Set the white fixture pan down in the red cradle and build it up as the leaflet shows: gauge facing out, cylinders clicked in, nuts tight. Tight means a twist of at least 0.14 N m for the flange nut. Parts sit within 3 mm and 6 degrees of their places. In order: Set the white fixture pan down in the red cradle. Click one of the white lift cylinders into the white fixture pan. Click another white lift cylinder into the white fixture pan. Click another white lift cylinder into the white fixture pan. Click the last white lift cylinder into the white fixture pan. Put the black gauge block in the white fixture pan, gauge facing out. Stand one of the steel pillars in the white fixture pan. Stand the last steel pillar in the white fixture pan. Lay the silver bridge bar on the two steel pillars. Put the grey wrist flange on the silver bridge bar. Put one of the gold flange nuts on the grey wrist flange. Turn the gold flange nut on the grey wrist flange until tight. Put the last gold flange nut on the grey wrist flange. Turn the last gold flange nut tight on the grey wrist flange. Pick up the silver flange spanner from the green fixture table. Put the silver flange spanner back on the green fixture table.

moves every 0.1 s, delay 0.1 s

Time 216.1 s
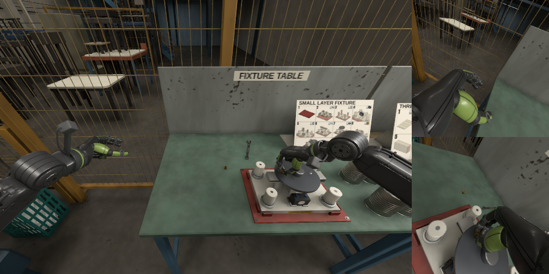C536 R573610347501600500455501589004t516538624i524557625m506558625r490541559l479540553e625573263 L422586354561557555567500426063t515492624i524414626m506414625r490460566l479461559e373590248

R499499500501549500500
R499499501500553500500t500514495i499493498m500495498r500501499l500501499
R500499501500555500500t500506498i500497499m500498499
R500498501500552500500t500499500i500501500m500501500r500500501l500500501
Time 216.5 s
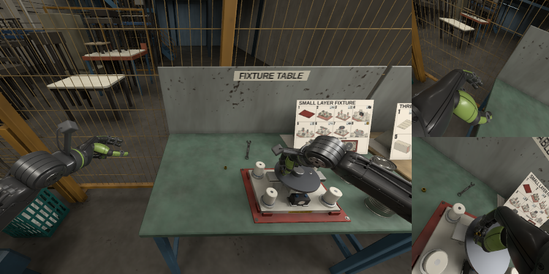C536 R572610347500600500527500596004t515538624i524557625m506557625r490541557l478541552e620578271 L422586354561557555567500426063t515492624i524414626m506414625r490460566l479461559e373590249

R500498500500518500500t500498500i500504500m500503500r500499501l500499501
R501499499500474499500t501496500i500506500m500505500
R502500497499451499500t501494499i500507500m500507500r500500502l500500502
R502499496499445500500t500493499m501505500r500499504l500500503
